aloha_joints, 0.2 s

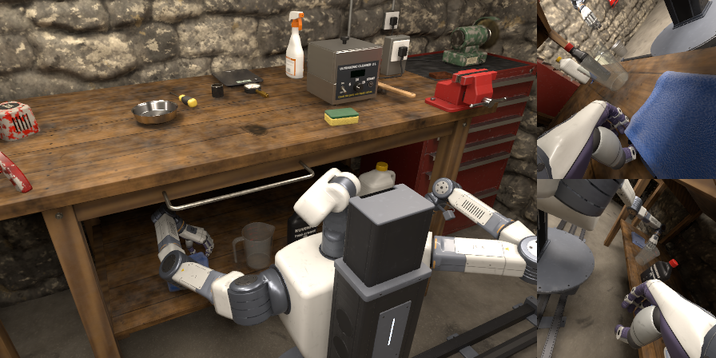R joints 81 137 -71 136 136 -76 -63, 198 -394 620, 0 -2 -100, 50 87 -1, 30, tips 15 24 125, 21 70 126, 4 69 125, -13 70 121, -28 72 109. L joints 68 23 -48 36 94 -101 -108, 638 216 442, 4 -13 -99, 45 89 -10, 27, tips 15 -27 124, 21 -68 125, 4 -68 125, -13 -68 122, -28 -70 109. Torso joints 244. Base. Camera -574 456 1477, 79 -35 -50, -41 -91 -2
[1.179, 0.393, -0.837, 0.626, 1.635, -1.760, -1.892, 0.28, 0.015, -0.027, 0.124, 0.021, -0.068, 0.125, 0.004, -0.068, 0.125, -0.013, -0.068, 0.122, -0.028, -0.070, 0.109, 1.408, 2.387, -1.232, 2.365, 2.367, -1.323, -1.099, 0.31, 0.015, 0.024, 0.125, 0.021, 0.070, 0.126, 0.004, 0.069, 0.125, -0.013, 0.070, 0.121, -0.028, 0.072, 0.109, 0.244, 0.000, 0.000, 0.000]

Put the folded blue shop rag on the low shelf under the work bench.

[1.159, 0.465, -0.914, 0.850, 1.604, -1.668, -1.706, 0.06, 0.017, -0.045, 0.119, 0.021, -0.060, 0.123, 0.004, -0.063, 0.124, -0.013, -0.064, 0.122, -0.028, -0.067, 0.109, 1.407, 2.386, -1.228, 2.364, 2.369, -1.325, -1.097, 0.31, 0.015, 0.024, 0.125, 0.021, 0.070, 0.126, 0.004, 0.069, 0.126, -0.013, 0.069, 0.121, -0.028, 0.072, 0.109, 0.243, 0.000, 0.000, 0.000]
